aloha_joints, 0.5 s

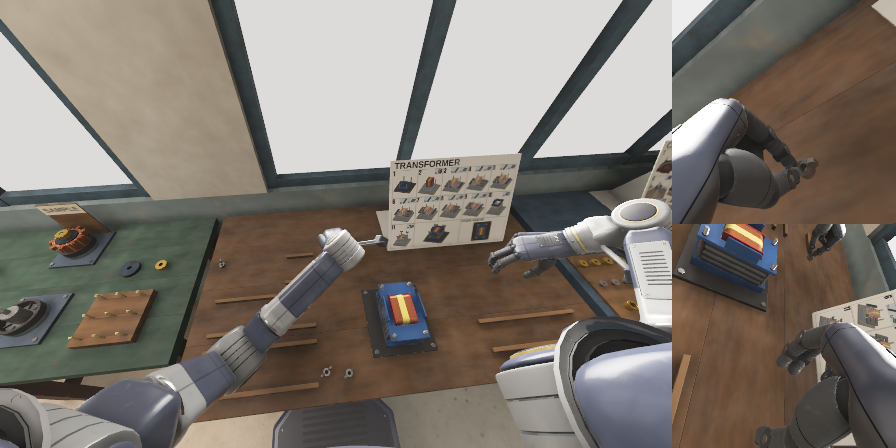R joints -88 -64 112 72 96 -103 -89, 345 -490 937, 0 0 -100, 36 93 0, 60, tips 15 9 124, 24 84 125, 6 85 125, -10 41 66, -22 39 59. L joints -18 30 -35 82 -17 -85 57, 501 -57 855, 5 0 -100, -99 -11 -5, 0, tips 16 -41 124, 18 -55 125, 6 -45 63, -10 -42 56, -22 -42 51. Torso joints 594. Base. Camera 110 -11 1455, 65 -7 -76, -10 -99 0
[-0.315, 0.529, -0.607, 1.434, -0.291, -1.488, 0.993, 0.00, 0.016, -0.041, 0.124, 0.018, -0.055, 0.125, 0.006, -0.045, 0.063, -0.010, -0.042, 0.056, -0.022, -0.042, 0.051, -1.533, -1.120, 1.952, 1.259, 1.672, -1.797, -1.558, 0.63, 0.015, 0.009, 0.124, 0.024, 0.084, 0.125, 0.006, 0.085, 0.125, -0.010, 0.041, 0.066, -0.022, 0.039, 0.059, 0.594, 0.000, 0.000, 0.000]

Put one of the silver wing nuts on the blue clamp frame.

[-0.428, 0.556, -0.654, 1.506, -0.344, -1.677, 1.143, 0.00, 0.020, -0.059, 0.117, 0.019, -0.037, 0.117, 0.006, -0.045, 0.063, -0.011, -0.042, 0.056, -0.022, -0.042, 0.051, -1.533, -1.121, 1.952, 1.259, 1.673, -1.797, -1.557, 0.62, 0.015, 0.009, 0.124, 0.024, 0.084, 0.125, 0.007, 0.084, 0.125, -0.010, 0.041, 0.065, -0.021, 0.039, 0.059, 0.594, 0.000, 0.000, 0.000]
